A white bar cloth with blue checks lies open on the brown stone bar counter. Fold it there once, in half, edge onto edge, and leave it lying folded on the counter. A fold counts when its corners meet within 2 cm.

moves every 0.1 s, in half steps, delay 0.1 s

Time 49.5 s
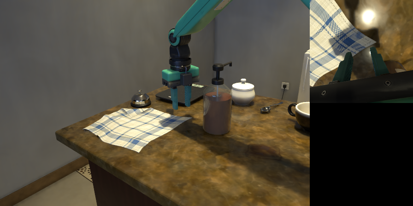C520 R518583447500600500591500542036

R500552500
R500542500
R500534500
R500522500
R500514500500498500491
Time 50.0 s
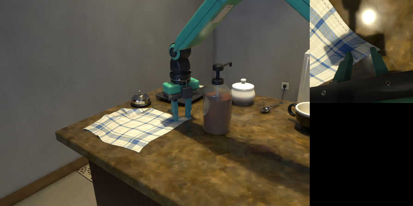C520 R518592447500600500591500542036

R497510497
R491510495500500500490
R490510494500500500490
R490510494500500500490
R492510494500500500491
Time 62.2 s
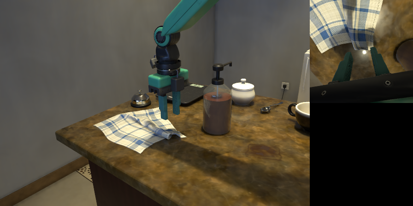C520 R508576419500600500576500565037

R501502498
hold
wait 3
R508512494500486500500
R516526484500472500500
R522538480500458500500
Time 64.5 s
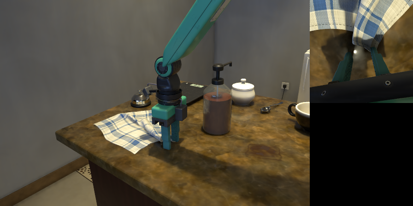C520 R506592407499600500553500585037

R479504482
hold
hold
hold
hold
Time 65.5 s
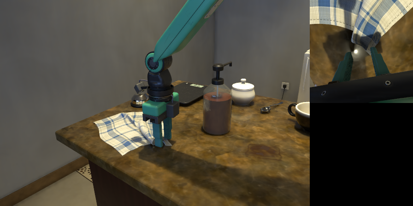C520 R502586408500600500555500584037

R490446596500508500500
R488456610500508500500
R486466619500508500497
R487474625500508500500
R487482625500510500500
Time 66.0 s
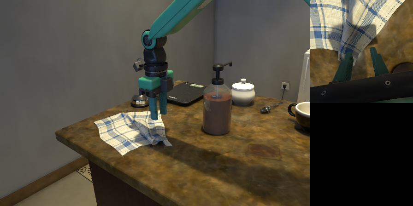C520 R499577431500600500559500581034

R488488623500510500500
R488496620500508500500
R488502610500506500500
R490506596502506501500
R491510579502506501500
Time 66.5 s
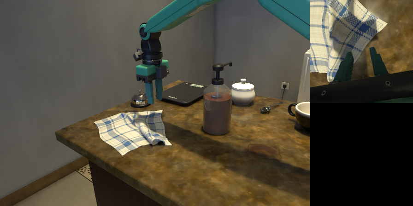C520 R496576453500600500563500577034

R493514562
R496512539
R499506520
hold
R500500503500502500500
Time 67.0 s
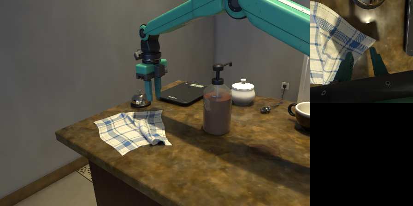C520 R495578463500600500565500576034

hold
hold
hold
R500514497
R500530497
R501548496500502500500
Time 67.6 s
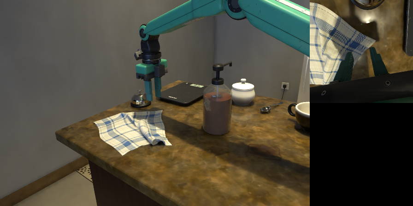C520 R495579463500600500566500575034

R501556498
R503556497500502500500
R501552498
R501544498
R500534500
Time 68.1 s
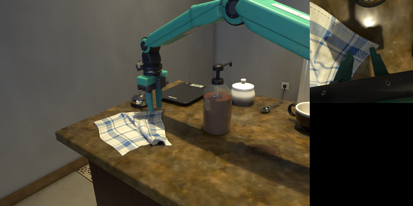C520 R495590463500600500567500575034

R500522500
R500512500500500500492
R498508496
R495508493500500500490
R493508489500500500490
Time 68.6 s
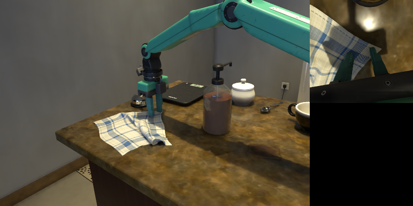C520 R495592463500600500567500575024

R493508489500500500490
R495508491498500499491
R495508491
hold
hold
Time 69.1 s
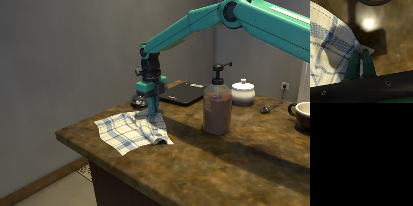C520 R494592461500600500567500574008

hold
R500508497500500500495
hold
hold
hold
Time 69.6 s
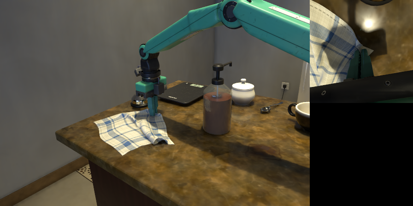C520 R494592461500600500567500574002

R500502497
R498490496
R495474493500504500500
R488456490503510503500
R479444485505520507500
R471442481508530509500
R465448476508538512500
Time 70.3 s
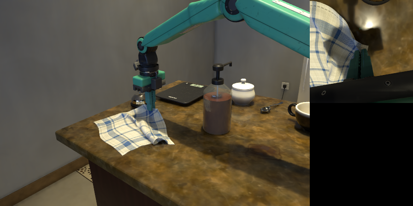C520 R491584459497600503574500568002

R459454474507542514500
R452460473506542515500
R448464472506542515500
R445472472504540517500
R441476474503540518500
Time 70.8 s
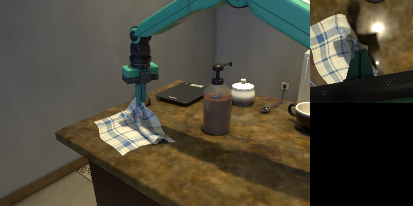C520 R481576453488599510590506542002

R440484475503540518500
R438488477502540520500
R436494483500540521500
R437502491500538521500
R439514501500538521500
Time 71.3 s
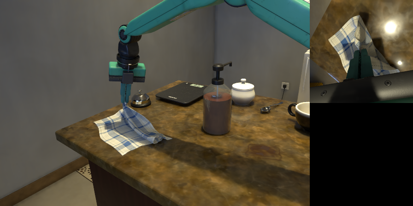C520 R469573449480597515597518518002

R444528505498538521500
R450540507497534519500
R457550508
R464552506499510507500
R472546505
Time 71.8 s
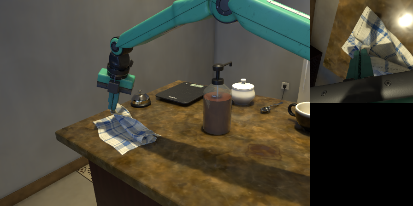C520 R458580450472594520595529495002

R482534503
hold
hold
hold
R500502500
hold
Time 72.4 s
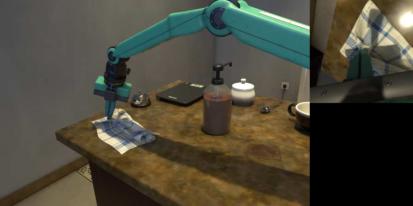C520 R455586450471594520595530494002

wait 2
R487504503503498503500
R478508505505496507520
R475506505505496507500
R485498503505496504539
R493488502
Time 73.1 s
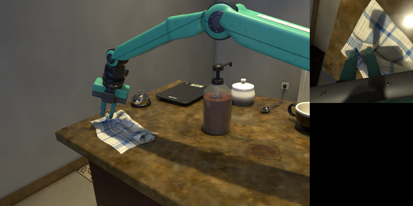C520 R453587451469593521594533497022

R502482501502500501528
R508476499
R514474499500500500521
R517478499
R518484500
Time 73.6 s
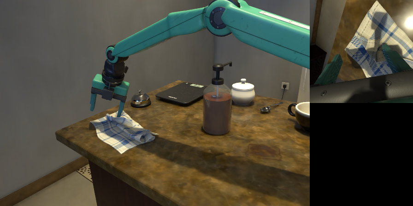C520 R453583451468592522594534498090

R514490499
hold
hold
hold
hold
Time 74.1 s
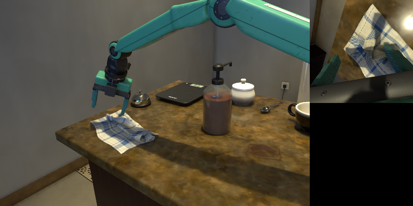C520 R455581451468592522594533498090

R507488495
R512476489500496497497
R523464475499490492500
R534460463497482485500
R548462446497474479500
R557466435495468478478
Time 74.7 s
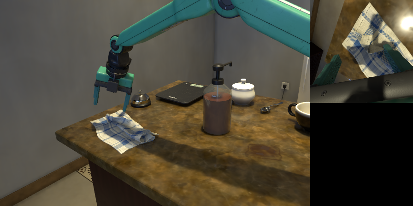C520 R460575447471594520596528504087

R563474428495466475500
R566482425494464476488
R566490422492464475500
R567494420491464477496
R567500420491462477500
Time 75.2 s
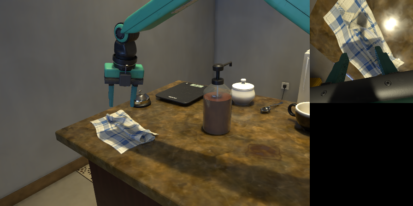C520 R473571431484598510595513528050

R567504423490464478500
R563510428491466479500
R557514435491470482500
R547520448493476486500
R536522460495484491500
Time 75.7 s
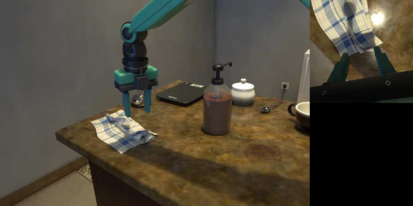C520 R486572416497600502586502550050

R523518475
hold
hold
hold
hold
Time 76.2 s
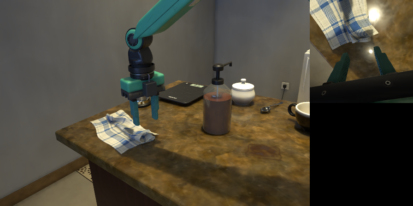C520 R490575412500600500584500555050

R486506507500496500494
R474516512500494500485
R467536517500490500500
R470554514500488500500
R478562510500488500500
R488562505500492500500
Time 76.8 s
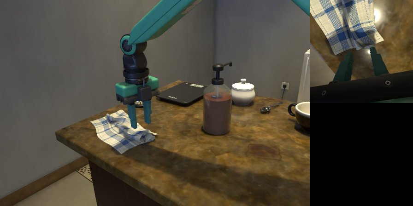C520 R486580414500600500581500559035

R495552503
R499542502500498500488
R496526499
R494512495500500500477
R490502494
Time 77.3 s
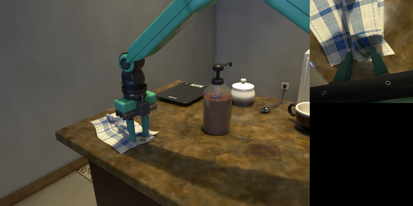C520 R484590415500600500579500562027

R489500491500500500494
R489500491500500500494
R491502492
R494500495
hold
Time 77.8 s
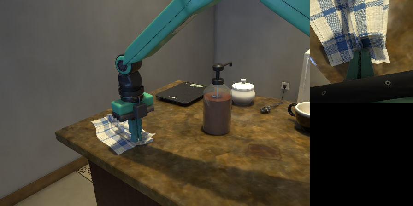C520 R482591413500600500579500562003

R498498499
hold
R502490501
R507482504
R516474509
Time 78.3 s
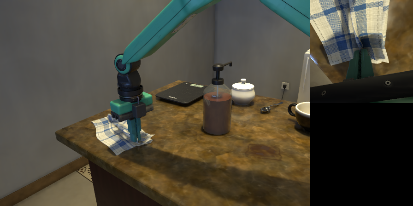C520 R482590413500600500579500562003

R524470512
R528470516
R531476516
R533482517
R531490516
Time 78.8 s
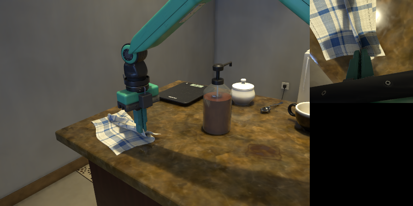C520 R487584416500600500579500562003

R522494511
hold
hold
hold
R492508494
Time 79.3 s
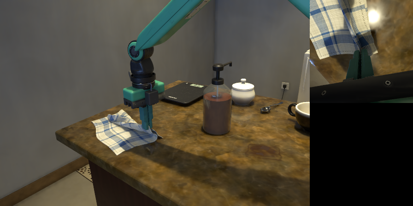C520 R490583418500600500579500562003

R486518488
R483528483
R484532481
R487530484
R489526488500500500511
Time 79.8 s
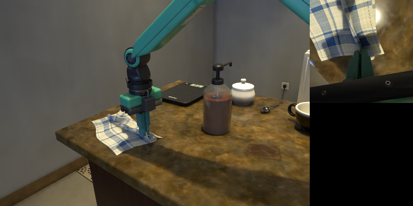C520 R488588415500600500579500562003

R491516492
R494506495500500500521
R495496496
R497486497500500500504
R497474500500502500500
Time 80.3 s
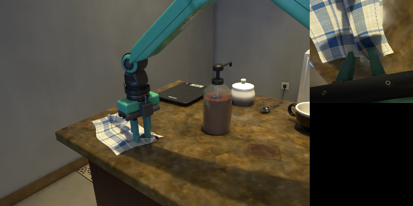C520 R486590413500600500579500562032

R500464503500506500507
R504454508500510500500
R508446515500512500507
R512448526500512500500
R517456535500512500504
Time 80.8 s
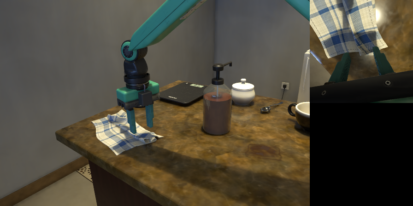C520 R487580416500600500582500557046

R519472540500510500500
R516486537500508500500
R511494525500506500500
hold
hold
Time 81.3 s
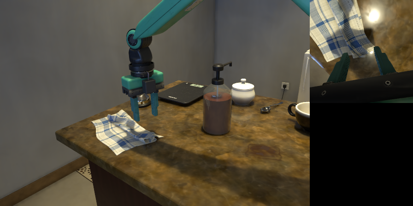C520 R490576422500600500586500552050

hold
hold
R488498511502508504503
R475494523505516509508
R461492537507526514500
R453490547509532518513
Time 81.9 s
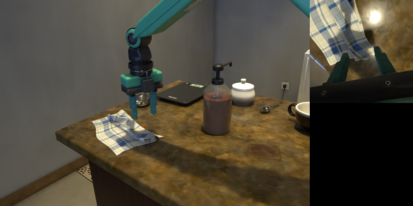C520 R487575425496600503589502545058

R446492551510536519500
R444494555510538522505
R441496558509538523500
R441500558509538523504
R442504556506538524500
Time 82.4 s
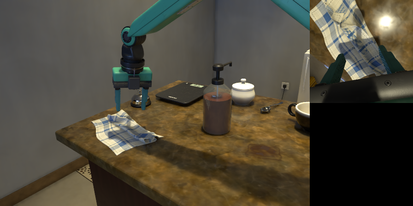C520 R475574436483598512597515520072

R441508555505538525505
R442510553505536525500
R446514549505534525503
R454518542503526521500
R465522533501518514500
